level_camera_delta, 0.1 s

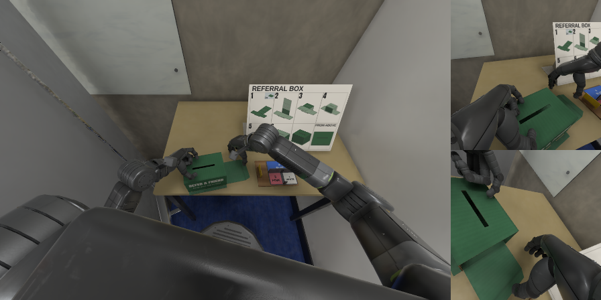R 53 560 346, 4 100 -8, -56 9 82, 72, tips 15 3 124, 21 90 125, 4 91 125, -13 91 122, -28 92 108. L -112 519 278, 59 81 1, 1 0 -100, 37, tips 15 -11 114, 15 -83 114, 6 -43 75, -10 -40 66, -21 -39 59. Base. Head 14 55. Camera 1420, 0 83 56, 100 0 0

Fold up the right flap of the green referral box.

R502517502500495499501t500500500i500500500m500500500r500500500l500500500 L500504499500500500499t500500500i500500500m500500499r500500500l500500500 B500500500
